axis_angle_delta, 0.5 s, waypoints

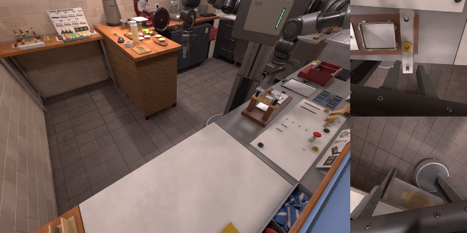R 431 -352 1186, 0 0 -100, -91 -42 0, 110. L 372 179 1123, 0 0 -100, 90 -44 0, 32. Base. Camera 1270 210 1580, -56 -43 -71, -62 79 0

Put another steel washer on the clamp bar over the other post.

right position: 0.0 0.2 0.0; rotation: -0.72 -0.62 0.30 0.4
left position: 3.9 13.3 -2.3; rotation: -0.35 -0.26 0.90 0.6
base: 0.0 0.0 0.1
